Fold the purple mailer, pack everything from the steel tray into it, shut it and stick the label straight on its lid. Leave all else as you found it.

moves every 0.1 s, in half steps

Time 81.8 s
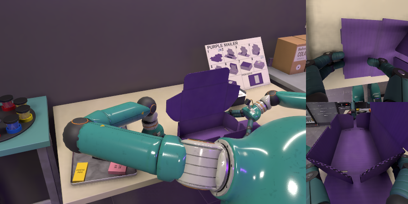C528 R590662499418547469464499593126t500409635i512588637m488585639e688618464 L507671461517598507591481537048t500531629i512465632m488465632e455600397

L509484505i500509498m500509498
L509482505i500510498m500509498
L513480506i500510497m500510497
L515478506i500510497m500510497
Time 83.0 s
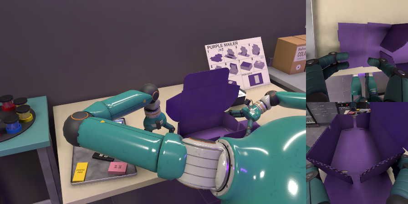C528 R589662498418547468463499593126t500409634i512587637m488585639e688619464 L508660462518598507591481537039t500532630i512476629m488476628e455596397

L466556487i500494502m500494502
L485530494i500493502m500493502
hold
L500500500
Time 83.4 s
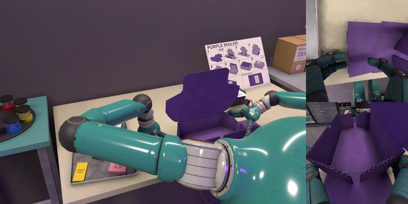C528 R589662498418547468463499593126t500409634i512587637m488585639e688619464 L504668460518598507591481537045t500532630i512470630m488470630e454597394

hold
hold
hold
L500498500
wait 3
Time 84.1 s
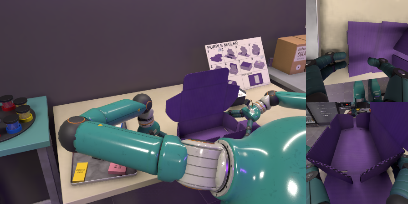C528 R589662498418547468463499593126t500409634i512587637m488585639e688619464 L504667460518598507591481537046t500532630i512469631m488469631e454597394

L505522495500498498500
L511540490501496496500
L516530496
L517510504
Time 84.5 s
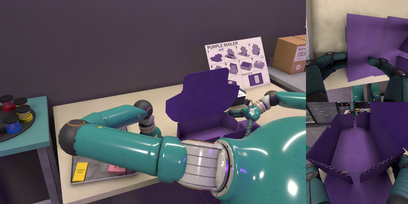C528 R589662498418547468463499593126t500409634i512587637m488585639e688619464 L506673458520598508590479538046t500532630i512469630m488470630e453600393

L515500506
L513498506
L509494505
L506488503
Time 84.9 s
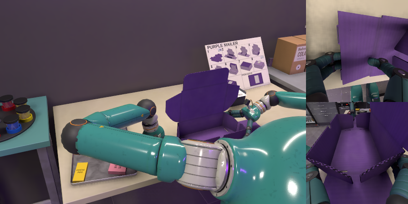C528 R589662498418547468463499593126t500409634i512587637m488585639e688619464 L509672459520598508590479538046t500532630i512469631m488469631e454601396

L508482503
L511478505t500498500i500502500m500502500
L517470508t500499500i500503499m500503499
L524464511t500495499i500506498m500506498
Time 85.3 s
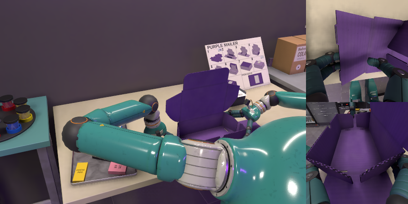C528 R589662498418547468463499593126t500408634i512587637m488585639e688619464 L511667461520598508590479538044t500531630i512470631m488470631e455599397

L521470507t500491497i500509497m500509497
L513482504t500490496i500509497m500509497
Rt500506504i500494504 L504490501501500496500t500490496i500509497m500509497
L502492502505500489500t500495498i500506498m500506498
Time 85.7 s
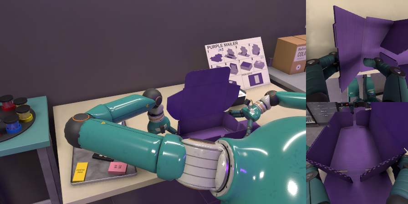C528 R589662498418547468463499593126t500408634i512588637m488585639e688619464 L514663462521597509590477538026t500520626i512478628m488478628e455598399

L500492502506500483500t500497500
L500492500507500481500t500500501
L498492500509500481500
L498494498509500481500i500501500
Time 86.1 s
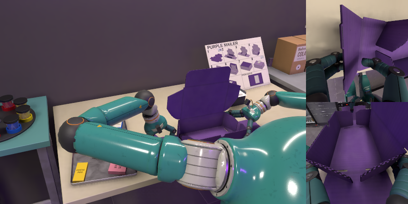C528 R589662498418547468463499593126t500408634i512589637m488585639e688619464 L514661462533593514586464537021t500518626i512480627m488480627e453598392

L496496499507502481500t500500499
L494498497506502483500
L494498497506500483500i500502499
L494498497506500485500t500498499i500503499m500503499
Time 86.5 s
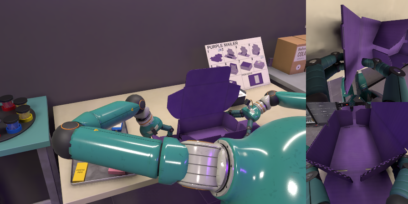C528 R589662498418547468463499593126t500407634i512589637m488585639e688619464 L513660461546587519580451534021t500518626i512480627m488481627e451597386

L494500499505500491500t500489496i500512497m500512497
Lt500489496i500512497m500512497
Lt500491497i500511498m500511498
Lt500495500i500507499m500508499
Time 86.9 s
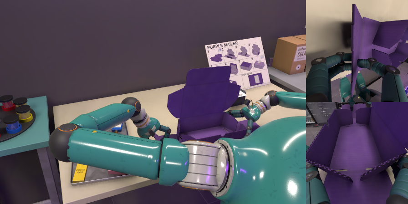C528 R589662498418547468463499593126t500407634i512589637m488585639e688619464 L512660461549585521578447533001t500508622i512490625m488490625e451597384

Lt500496500i500506499
Lt500494498i500507498m500507498
Lt500491497i500510497m500510497
Lt500491496i500510496m500511496
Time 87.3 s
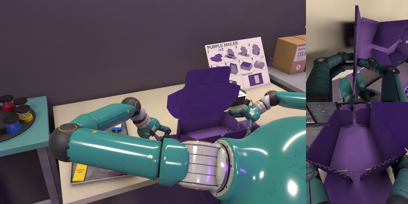C528 R589662498418547468463499593126t500407634i512589637m488585639e688619464 L512660461549585521578447533000t500508625i512492627m488492628e451597384

Lt500490495i500511495m500511495
Lt500489493i500512494m500512494
L504496501499500504500t500488493
L521476507488500528500m500513493e514492555
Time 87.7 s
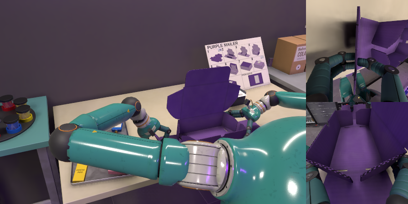C528 R589662498418547468463499593126t500407634i512589637m488585639e688619464 L513660461548585520579448533000t500508626i512492629m488492629e451597384

L538454515475500554500e534486612
Rt500505503i500492504 L552442525473500564500
L560442528476500562500
L569450529481500551500
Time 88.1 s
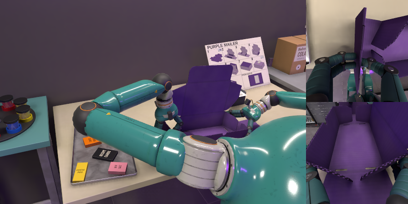C528 R590663499418547468464499593126t500406632i512590635m488585639e688618464 L521650465509600503592490539000t500508628i512491630m488491630e462593411

L573458530487500538500t500487490i500513492
Ri500488507m500496502 L577470532490500528500e596472598
L579480533493500521500t500485486e598462581
L579488531496500513500e588466562
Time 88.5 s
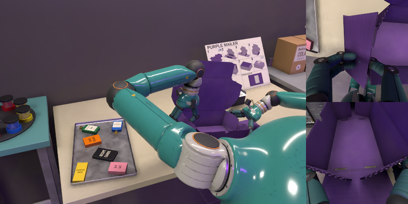C528 R590663499417547469464499593126t500404631i512592635m488585639e688619464 L535643471485599493591516538002t500511632i512492628m488492629e482587433

L564494525497500506500t500487489i500509497m500509496e566466539
Rt500506504i500496502 L523498509500500500500t500497498i500501500m500501500e524476511
Rm500496502 L490494497505500491500t500503502i500496502m500496501
L470496490506500487500t500504502i500495502m500494502
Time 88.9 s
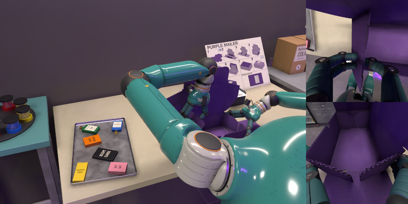C528 R589663498418547468463499593126t500408634i512586638m488584639e688619464 L541642473484599493591517538002t500511631i512492628m488492629e488583436

L466496487506500487500t500502501i500497501m500497501
L466500487506500485500t500502501i500497501m500497501
L466504487507500481500t500504500i500495500m500496500
L466506485509500479500t500510499i500490500m500490500
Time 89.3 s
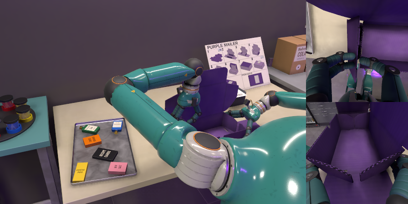C528 R589663498418547468463499593126t500408634i512586638m488584639e687619464 L534642471496600498592504539010t500514632i512487630m488487630e477584428

L466508485509500479500t500503498i500497500m500496500
L466510485509500479500t500507498i500492501m500491500
L466510487509500479500t500502498i500497501m500496500
L464506487509500479500t500507499i500493500m500493500
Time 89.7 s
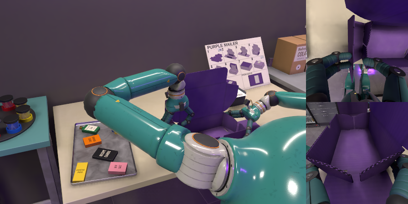C528 R589663498418547468463499593126t500408634i512586638m488584639e688619464 L527644467512599506591487539026t500522630i512480630m488479630e465587415

L464500485507500479500t500502499i500497500m500498500
L464488485507500479500t500507501i500493500m500494500
L466474485507500481500t500503500i500497500m500498500
L464468485507500481500t500507500i500493500m500494500
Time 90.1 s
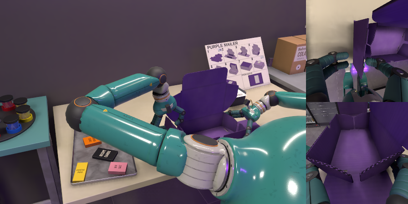C528 R589663498418547468463499593126t500408634i512586638m488584639e688619464 L520641464527596512588471538037t500528630i512474630m488474630e457587400

L466470485508502483500
L479480491505502489500m500496500
hold
hold
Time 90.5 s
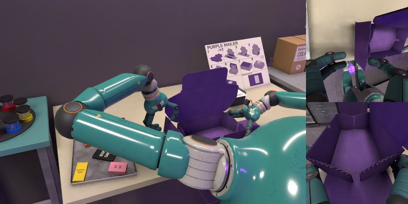C528 R589663498418547468463499593126t500408634i512586638m488584639e688619464 L515637462535593515585462536046t500532629i512469630m488469631e454585392

hold
hold
hold
L463518511517492508500
L432536520532484516500
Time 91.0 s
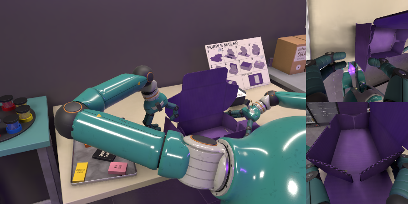C528 R589663498418547468463499593126t500408634i512586638m488584639e688619464 L513638464532592520585462536047t500532630i512469630m488469631e453585389

L436556517535482517500
L460570514529486518500
L483580508519490520500e498514498
L497580505511494521500
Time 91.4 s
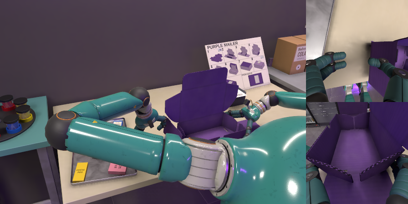C528 R589663498418547468463499593126t500408634i512586638m488584639e688619464 L503653467517590541587467537047t500532630i512469630m488469630e452586382

L501578504505496522500
L502574502499498522500
L513546506498498514500
L522514511
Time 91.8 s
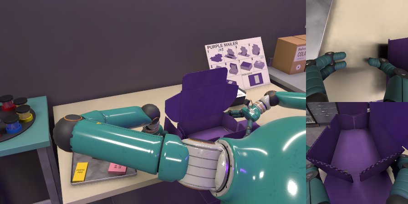C528 R589663498418547468463499593126t500408634i512586638m488584639e688619464 L504667468504591542590478538047t500532630i512469630m488469631e453594390

L519496509
L517490506502500498500
L517488506503500494500
L519486507505500489500
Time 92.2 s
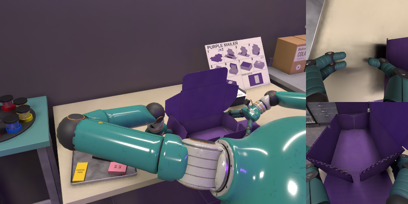C528 R589663498418547468463499593126t500408634i512586638m488584639e688619464 L508665469506590543589476538046t500532630i512469630m488469631e453595393

L528482514512500472500
L537476519520500455500
L540472527520500459500
L543470532518498469500
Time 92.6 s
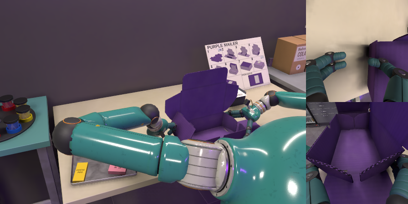C528 R589663498418547468463499593126t500408634i512586638m488584639e688619464 L515660473527580553580450534046t500532630i512469630m488469631e452595388

L545470534515498476500e502508512
L543472534515498478500e504508518
L547482532515498478500
L548494528511498478500t500498500
